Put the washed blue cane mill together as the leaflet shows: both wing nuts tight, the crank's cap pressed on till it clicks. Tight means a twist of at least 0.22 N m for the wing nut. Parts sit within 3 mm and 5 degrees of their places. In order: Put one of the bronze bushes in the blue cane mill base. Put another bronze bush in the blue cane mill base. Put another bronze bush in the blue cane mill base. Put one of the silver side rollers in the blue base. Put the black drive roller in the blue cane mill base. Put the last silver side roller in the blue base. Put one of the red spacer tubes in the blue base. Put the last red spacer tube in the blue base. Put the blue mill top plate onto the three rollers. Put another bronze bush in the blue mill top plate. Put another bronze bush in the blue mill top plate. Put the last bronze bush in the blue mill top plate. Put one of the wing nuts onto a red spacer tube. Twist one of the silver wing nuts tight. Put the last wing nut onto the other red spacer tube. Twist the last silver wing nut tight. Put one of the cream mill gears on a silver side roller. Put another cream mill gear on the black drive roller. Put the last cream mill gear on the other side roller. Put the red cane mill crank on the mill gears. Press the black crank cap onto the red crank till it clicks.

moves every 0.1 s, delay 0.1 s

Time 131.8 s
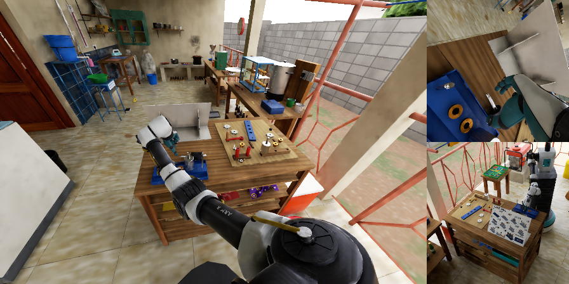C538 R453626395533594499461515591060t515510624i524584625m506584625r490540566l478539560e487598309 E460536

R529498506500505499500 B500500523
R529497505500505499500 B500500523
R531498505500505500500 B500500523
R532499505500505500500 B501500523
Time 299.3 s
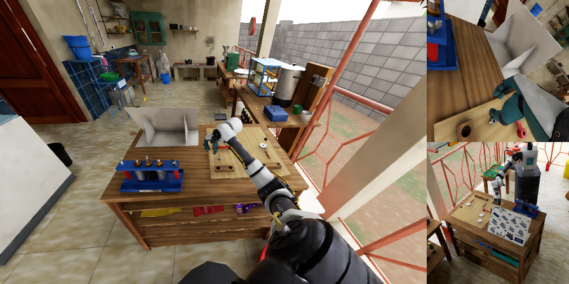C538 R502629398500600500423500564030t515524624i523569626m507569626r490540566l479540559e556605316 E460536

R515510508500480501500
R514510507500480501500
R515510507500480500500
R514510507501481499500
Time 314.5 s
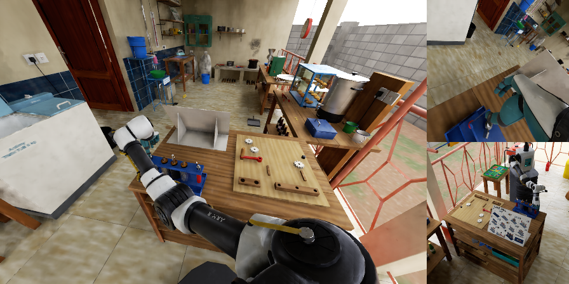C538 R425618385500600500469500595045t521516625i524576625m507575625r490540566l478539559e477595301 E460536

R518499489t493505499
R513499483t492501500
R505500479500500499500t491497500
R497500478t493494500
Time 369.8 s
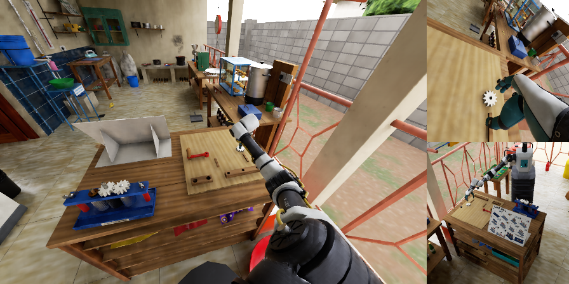C538 R546632421499600499518502598069t515505625i524588626m506588625r490540566l479539559e562599319 E460536

R509525519502497499500
R504512510
R502503503501499500500
hold
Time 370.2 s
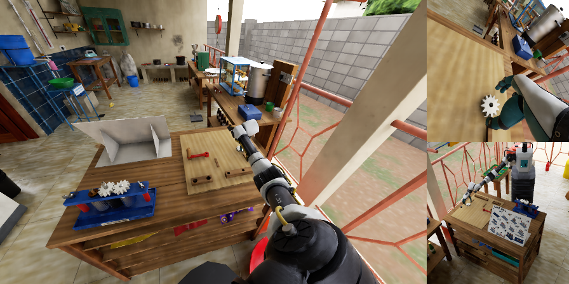C538 R550641428500600499514501599069t515505625i524588626m506588625r490540566l479539559e552598323 E460536

hold
hold
hold
R500503498
R500509497501501500500
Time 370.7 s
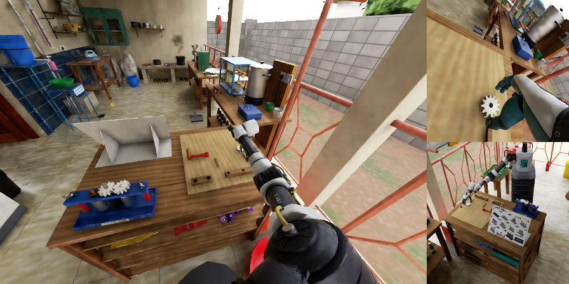C538 R550641428500600500514500599069t515505625i524588626m506588625r490540566l479539559e552598323 E460536

R500515497
R500515497
R500509498
hold
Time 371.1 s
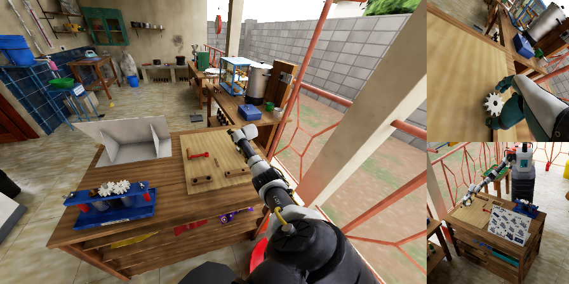C538 R550647428500600500514500599069t515505625i524588626m506588625r490540566l479539559e551600322 E460536

R500498498
Rt500504500i500496500m500495500
hold
Rt500504500i500496500m500495500
Rt500504500i500495500m500495500
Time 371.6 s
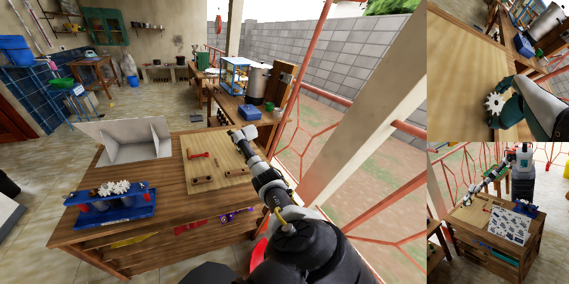C538 R550648428500600500514500599063t515508625i524585626m506585625r490540566l479539559e551600322 E460536

Rm500495500
Rt500504500i500495500m500495500
Rt500504500i500495500m500495500
Rt500504500i500495500m500495500
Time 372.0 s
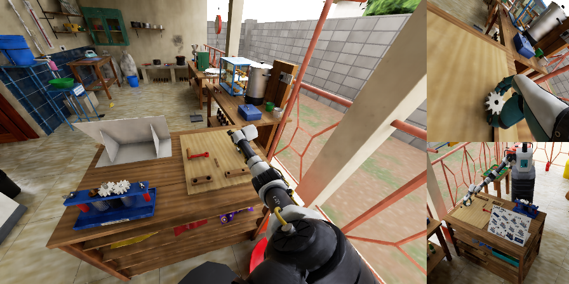C538 R550648428500600500514500599054t515511625i524580626m506579625r490540566l479539559e551600322 E460536

Rt500499500i500495500m500495500
Rt500504500i500499500m500498500
Rt501512499i500497500m500497499r500501498l500500498
Rt501520497i499495499m500495498r500500497
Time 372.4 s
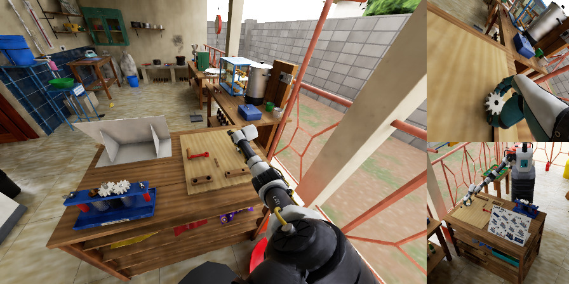C538 R550648428500600500514500599050t515511625i524576626m506575626r490540566l479539559e551600322 E460536

Ri499493498m500493497l501500497
Rt501519497i499489498m500489497r500500497
Rt501517497r500500497l501501498
Ri500490499l501501498
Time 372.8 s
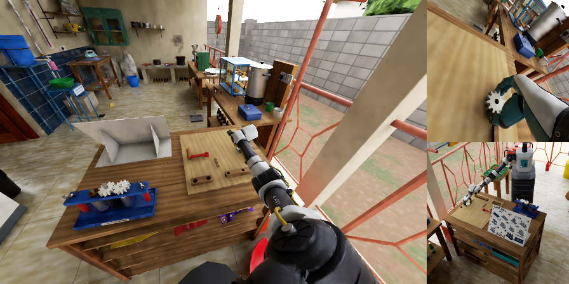C538 R550648428500600500514500599047t515515624i523576625m506577625r490540563l479539556e551600322 E460536

Ri500491499r500500497l500500498
Rt501518497i500492499l500500498
hold
Rr500501497l500501498
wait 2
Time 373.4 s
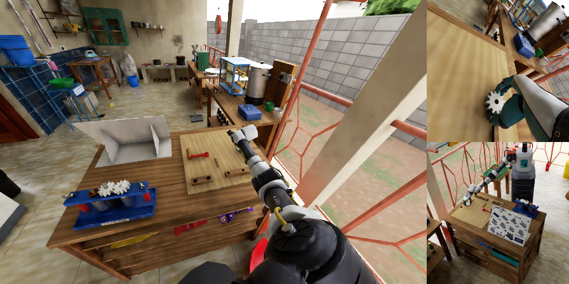C538 R550648428500600500514500599046t515515624i523575625m507576625r490540559l479540553e551600322 E460536

R501494498r500501499l500501499
R500490497
R495482496
R488474495r499501499
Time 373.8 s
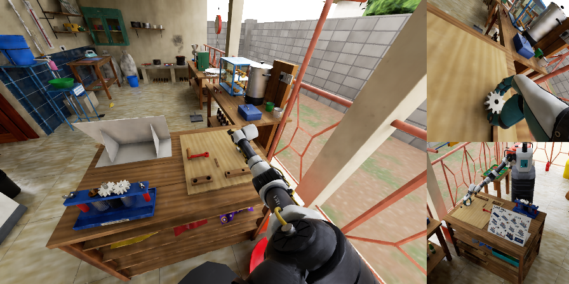C538 R550646428500600500514500599046t515515624i523575625m507576625r490541557l478542551e552600322 E460536

R479465493
R473460491
R468458489
R467458489500501500500
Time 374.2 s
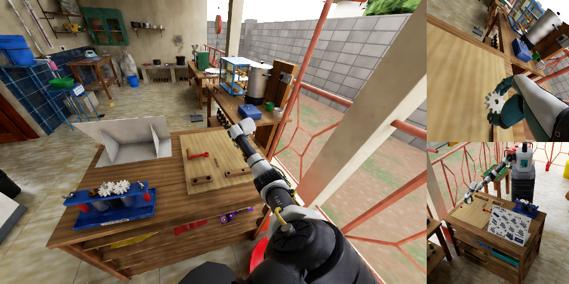C538 R543635426500600501515499599046t515515624i523575625m507575625r490542556l478542551e552600322 E460536

R467460489500502500500
R469462490500503500500
R475469492499503500500
R481477494499503500500
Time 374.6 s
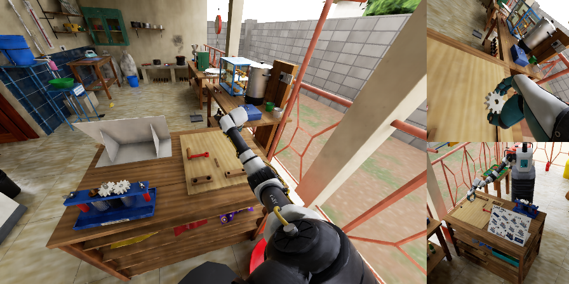C538 R530620422500600501517499599046t515515624i523575625m507575625r490542556l478542551e546600324 E460536

R490487496
hold
R500497498
hold
